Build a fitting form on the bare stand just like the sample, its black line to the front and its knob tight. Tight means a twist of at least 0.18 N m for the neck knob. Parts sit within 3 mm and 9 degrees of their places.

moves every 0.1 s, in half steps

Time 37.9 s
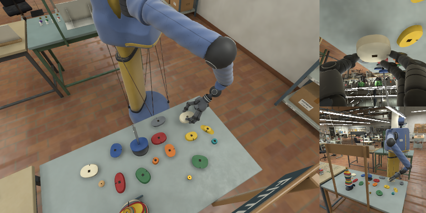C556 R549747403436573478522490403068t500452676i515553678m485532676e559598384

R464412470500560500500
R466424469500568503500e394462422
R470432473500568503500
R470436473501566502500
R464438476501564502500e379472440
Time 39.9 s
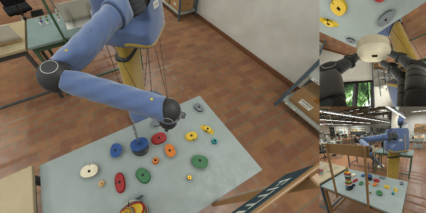C556 R516692377514573567405490531068t500452676i515553678m485532676e408601357

R459452477500556500500e371500564
R458452478502558499500e372488574
R457452476502560499500e376474579
R451454473500560500500e380464591
R444456471500560500500e382458599
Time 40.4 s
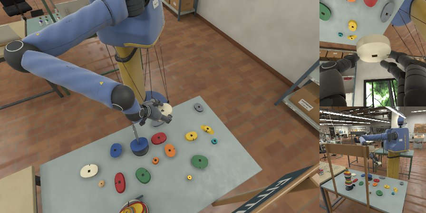C556 R504680368547574549437490577068t500452676i515553678m485532676e372597379

R429454463500556497500e392464604
R413450453500546497500e406486603
R404460448500530497500e432484581
R397482446e462478551
R406496451500502500500e479474528
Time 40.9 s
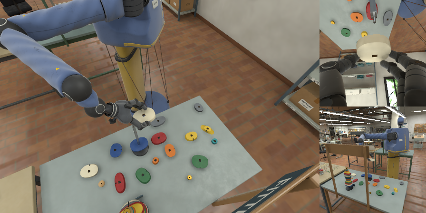C556 R478670354561573532463490592068t500452676i515553678m485532676e349589403

R417510460
R440514475e501466504
R464514486e503466495
R485510494e509480489
R496502498
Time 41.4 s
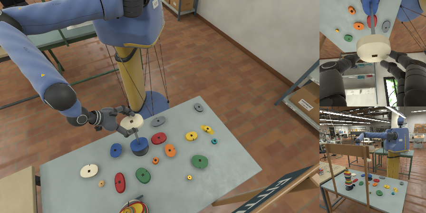C556 R466674348560573533462490592068t500452676i515553678m485532676e346582407

hold
hold
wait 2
R505498503
R508498504
R507498502
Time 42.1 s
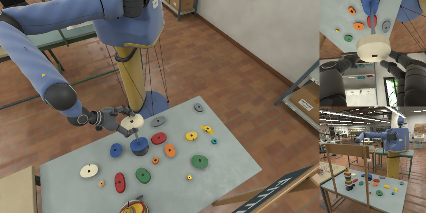C556 R466674348560573532462490592068t500452676i515553678m485532676e346582407

hold
hold
Rt500517497i500480498
R503508503
R504522505501500502500
R504528505
